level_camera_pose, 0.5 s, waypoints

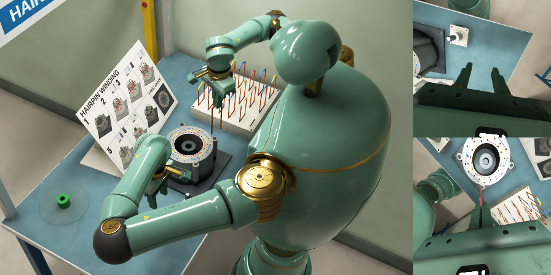R 52 1043 1083, 1 100 1, -61 0 80, 2. L -116 1113 770, 1 100 0, -49 0 -87, 44. Base. Camera 1334, 1 74 67, 100 -2 0
R513761521501600501439500580002 L471778443501600500451500413044 B500500500

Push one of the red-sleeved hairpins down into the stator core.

R497765504500600501448499585000
